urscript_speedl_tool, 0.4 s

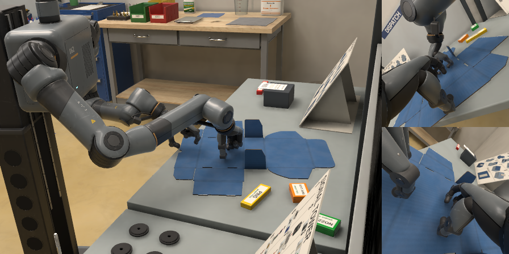R 92 667 1259, 0 100 0, 45 0 89, 23, tips 17 19 107, 26 73 109, 6 44 75, -13 40 67. L -43 633 1278, 33 94 -9, -91 35 24, 37, tips 17 -10 114, 27 -83 115, 6 -44 75, -13 -40 66. Base. Camera 1477, -2 41 91, 100 5 0

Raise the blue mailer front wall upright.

speedl(in_tool([0.003, 0.000, 0.058, 0.00, 0.00, 0.00]), a=5) # right
rq_move(194) # right
set_thumb([0.000, 0.000, 0.000]) # right
set_index([0.000, 0.000, 0.000]) # right
set_middle([0.000, 0.000, 0.000]) # right
set_ring([0.000, 0.000, 0.000]) # right
speedl(in_tool([0.022, 0.048, 0.039, 0.00, 0.00, 0.00]), a=5) # left
rq_move(157) # left
set_thumb([0.000, 0.000, 0.000]) # left
set_index([0.000, 0.000, 0.000]) # left
set_middle([0.000, 0.000, 0.000]) # left
set_ring([0.000, 0.000, 0.000]) # left
set_base([0.000, 0.000, -0.002])
